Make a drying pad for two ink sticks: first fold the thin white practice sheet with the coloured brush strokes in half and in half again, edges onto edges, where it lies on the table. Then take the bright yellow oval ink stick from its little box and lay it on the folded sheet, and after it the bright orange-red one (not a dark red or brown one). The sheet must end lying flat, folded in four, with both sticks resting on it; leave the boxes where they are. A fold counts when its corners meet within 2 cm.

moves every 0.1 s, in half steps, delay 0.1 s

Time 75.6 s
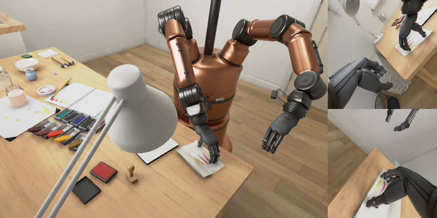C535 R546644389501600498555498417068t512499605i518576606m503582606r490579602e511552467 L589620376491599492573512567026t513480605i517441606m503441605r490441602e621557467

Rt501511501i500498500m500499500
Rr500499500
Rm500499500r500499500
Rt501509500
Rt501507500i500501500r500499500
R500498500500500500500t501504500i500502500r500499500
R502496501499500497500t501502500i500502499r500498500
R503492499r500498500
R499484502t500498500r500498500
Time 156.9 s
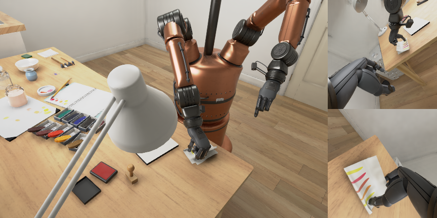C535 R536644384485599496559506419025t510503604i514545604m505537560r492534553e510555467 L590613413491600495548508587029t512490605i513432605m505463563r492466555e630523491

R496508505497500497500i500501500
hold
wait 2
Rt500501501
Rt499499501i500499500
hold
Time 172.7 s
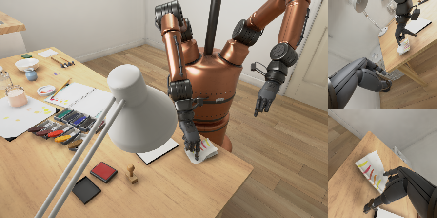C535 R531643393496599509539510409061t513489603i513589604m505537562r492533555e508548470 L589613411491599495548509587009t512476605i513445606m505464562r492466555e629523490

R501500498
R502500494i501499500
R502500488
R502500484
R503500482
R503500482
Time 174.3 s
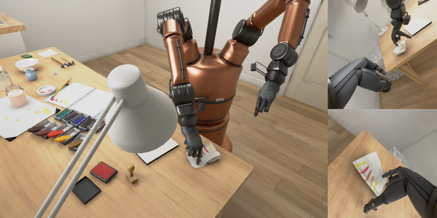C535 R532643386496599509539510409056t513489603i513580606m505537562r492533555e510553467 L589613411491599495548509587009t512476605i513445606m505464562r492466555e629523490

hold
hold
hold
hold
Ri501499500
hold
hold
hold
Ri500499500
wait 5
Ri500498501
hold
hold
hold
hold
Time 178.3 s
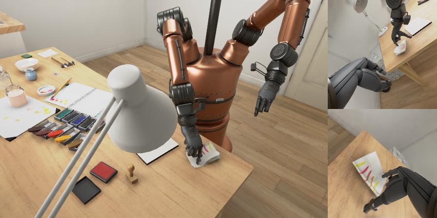C535 R532643386496599509539510409057t513489603i513581605m505537562r492533555e510553467 L589613411491599495548509587009t512476605i513445606m505464562r492466555e629523490

hold
Ri501500500
hold
Ri501499501
Ri500498501
hold
Ri500498500
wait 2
R498502499502498501500
R498502495502494501500
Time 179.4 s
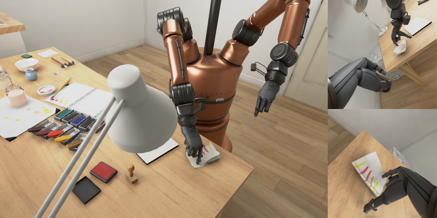C535 R532643386496599509540510409057t513489603i513580605m505537562r492533555e510554467 L589613411491599495548509587009t512476605i513445606m505464562r492466555e629523490

R498502489500490500500i501498501
R496502483500486500500
R495502479502482501500i500499500
R496502477502480501500i500501500
R496502477500480500500
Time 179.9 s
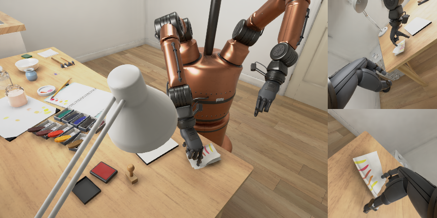C535 R531643383495599509549510413055t513489603i514577606m505537562r492533555e508559466 L589613411491599495548509587009t512476605i513445606m505464562r492466555e629523490

R494502476500480500500
R497502475500480500500i499502499
R497502475500480500500i499502499
R499502474499480502500i499503499
R498500478499482502500
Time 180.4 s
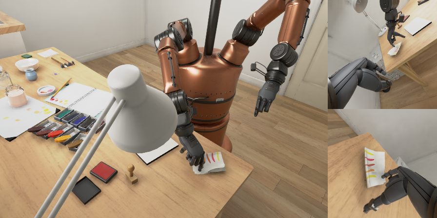C535 R530643376493599508566510425056t513489603i513579606m505537562r492533555e512577462 L589613411491599495548509587009t512476605i513445606m505464562r492466555e629523490

R497502490500488500500
hold
Ri500500501
hold
Ri500498500
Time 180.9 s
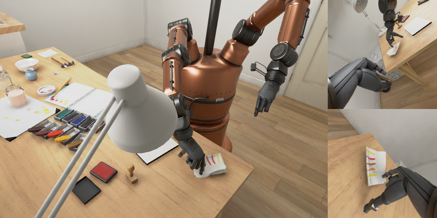C535 R530643374493600507571510430057t513489603i513581606m505537562r492533555e517586461 L589613411491599495548509587009t512476605i513445606m505464562r492466555e629523490

Ri500500499
Ri500501499
Ri500502499
Ri500501500
hold
Ri500499500
hold
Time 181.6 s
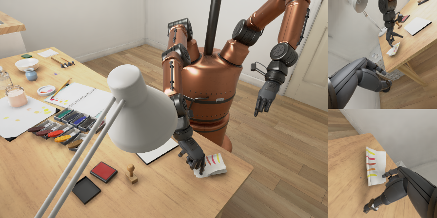C535 R530643374493600507571510430057t513489603i513581605m505537562r492533555e517586461 L589613411491599495548509587009t512476605i513445606m505464562r492466555e629523490

hold
Ri501498501
hold
Ri501497501
hold
hold
hold
Ri500497501
hold
hold
Ri500498500
hold
Ri500499500
hold
Ri500499500
Ri500499500
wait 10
Ri500498500
hold
Ri500498501
hold
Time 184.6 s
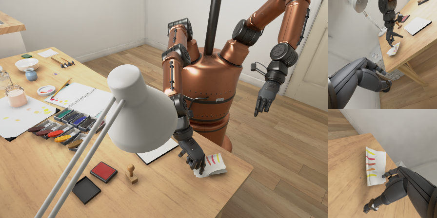C535 R530643373493600507571510430057t513489603i513580605m505537562r492533555e517586461 L589613411491599495548509587009t512476605i513445606m505464562r492466555e629523490

Ri500497501
hold
Ri500498500
Ri500499500
hold
Ri501500500
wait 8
Ri499500500
hold
hold
hold
hold
R500488500t499516501i500488500
R498472499i500489500e510500497
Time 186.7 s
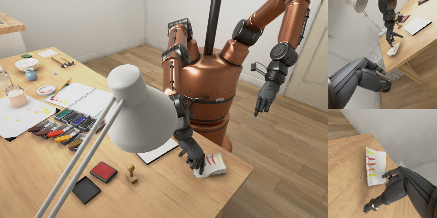C535 R530643374493600507571510430056t513490603i513580606m505537562r492533555e517586461 L589613411491599495548509587009t512476605i513445606m505464562r492466555e629523490

R501452498t500514500i500491499e504480500
R500440500t500511500i500492499e489454500
R493438502498506499500t500511500i500496500e461424507
R485446505497512497500t500505500i500496500e450414513
R478454509495520496500t500504500i500498500
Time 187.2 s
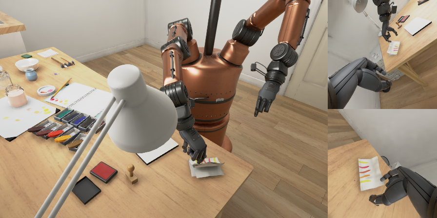C535 R529629373493600507569509428026t513512604i513565605m505537562r492533555e511571462 L589613411491599495548509587009t512476605i513445606m505464562r492466555e629523490

R468466511494528493500t500499500
R461472513490532492500t500504499i500494499m500500499r500500499
R458474514490534492500t500501500i500499500m499500500r500500501
R458480514491536490500t500505500i500496500m500500499r500501500
R458488514491536490500t500501500i500502500m500500501r500500501
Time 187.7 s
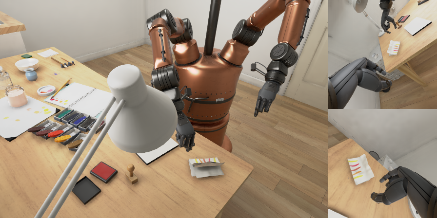C535 R520621376500600501549501413021t513515604i513561605m505537562r492533555e501555469 L589613411491599495548509587009t512476605i513445606m505464562r492466555e629523490

R456494515490534492500i500502500
R458498514490534492500t500499500
R458498514490536492500
R456498513492536493500
R456498515492534493500
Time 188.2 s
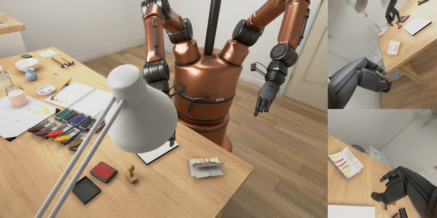C535 R508620380507599489514488402021t513516604i513563605m505537563r492534556e496542478 L589613411491599495548509587009t512476605i513445606m505464562r492466555e629523490

R456500515490534492500
R458500514490534492500
R458500514490536492500
R458500514490536492500
R456498513490534492500
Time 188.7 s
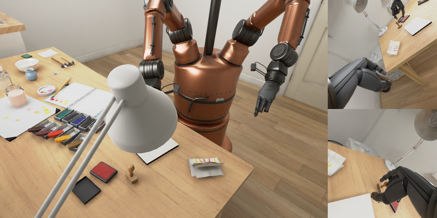C535 R497620383510597479483480403021t513516604i513563605m505537563r492534556e499537480 L589613411491599495548509587009t512476605i513445606m505464562r492466555e629523490

R456498515490534492500
R458500516492536493500
R458500514492536493500
R458500514490536492500
R456500513490536492500
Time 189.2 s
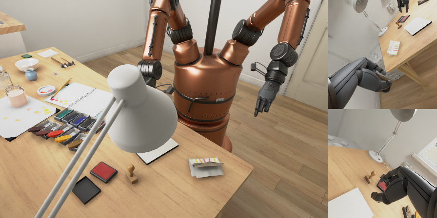C535 R486620386508594467451475417021t513516604i513563605m505537563r492534556e504533480 L589613411491599495548509587009t512476605i513445606m505464562r492466555e629523490

R458500514490534492500
R460500515492534493500
R458502514492536493500
R458500514490536492500
R458500514490534492500
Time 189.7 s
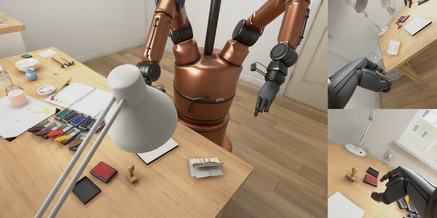C535 R474620390503590457424474440021t513516604i513563605m505537563r492534556e511534478 L589613411491599495548509587009t512476605i513445606m505464562r492466555e629523490

R458500514490534492500
R458498514490536492500
R460500515492536493500
R458500514492536493500
R459500512490536492500
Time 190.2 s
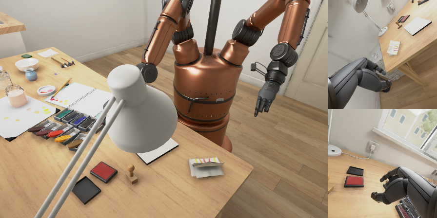C535 R461620394493586449406477474021t513516604i513563605m505537563r492534556e520538474 L589613411491599495548509587009t512476605i513445606m505464562r492466555e629523490

R459500512490536492500e533530480
R459498512489534494500
R460500515490534492500
R459502517491536490500
R458500514491538490500
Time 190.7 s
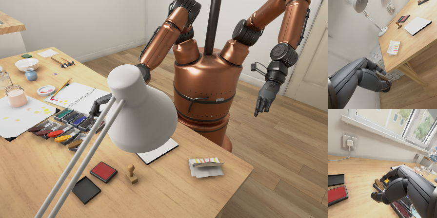C535 R449620397482582445402484508021t513516604i513563605m505537563r492534556e519543471 L589613411491599495548509587009t512476605i513445606m505464562r492466555e629523490

R458500514492536493500
R458500514490534492500
R451506516490534492500
R440516518490534492500
R431528519492528493500
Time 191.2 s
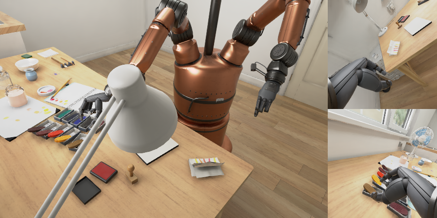C535 R436621401470579446409494541021t513516604i513563605m505537563r492534556e507547471 L589613411491599495548509587009t512476605i513445606m505464562r492466555e629523490

R428534520495522496500
R440532518497516497500
R455524513497512497500e475534497
R473514509
R490504505
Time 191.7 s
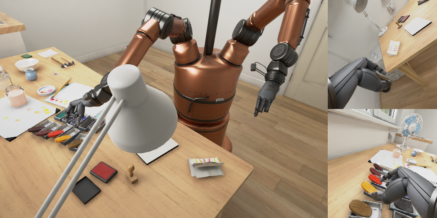C535 R420628405464578448418499557021t513516604i513563605m505537563r492534556e498557470 L589613411491599495548509587009t512476605i513445606m505464562r492466555e629523490

hold
hold
hold
hold
R489504489498498499500
R478512479498496499500
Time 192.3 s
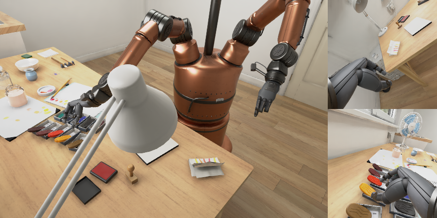C535 R419629405464578448417500556021t513516604i513563605m505537563r492534556e497558470 L589613411491599495548509587009t512476605i513445606m505464562r492466555e629523490

R474520473500494500500
R476526472500494500500
R484528479
R492526488
R498514495
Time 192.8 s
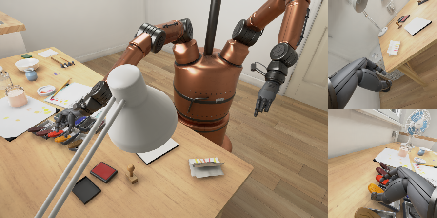C535 R414636399466578447415500553021t513516604i513563605m505537563r492534556e491571469 L589613411491599495548509587009t512476605i513445606m505464562r492466555e629523490

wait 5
R500498500
hold
R499498502
hold
R500498500
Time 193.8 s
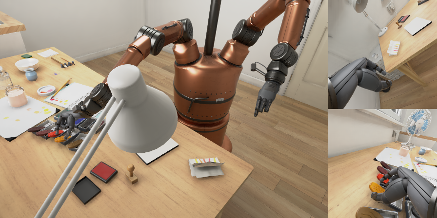C535 R413636399466578447415500553021t513516604i513563605m505537563r492534556e490572469 L589613411491599495548509587009t512476605i513445606m505464562r492466555e629523490

hold
R499504497
R499508497
R499510497
R497510497
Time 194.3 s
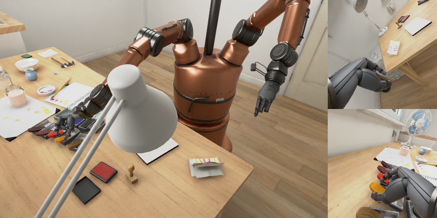C535 R413638398466578447415500553021t513516604i513563605m505537563r492534556e490574469 L589613411491599495548509587009t512476605i513445606m505464562r492466555e629523490

R497510497
R499508497
R501506498
hold
hold
